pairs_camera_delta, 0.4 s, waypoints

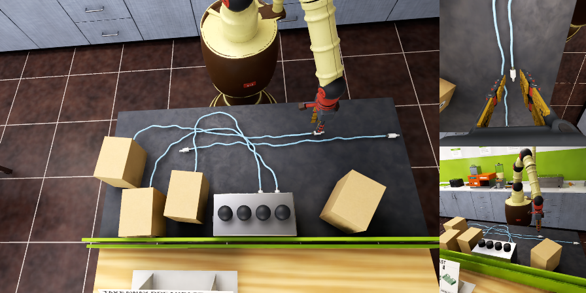R 402 -91 1121, 16 36 92, -5 -93 37, 36. Base. Camera 1148, -11 -36 -93

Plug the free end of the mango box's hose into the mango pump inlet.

position x=+8 y=+27 z=+74 rotation rx=+0.0 ry=-0.2 rz=-0.4 | base forward=+0 left=+0 turn_left=+0.0
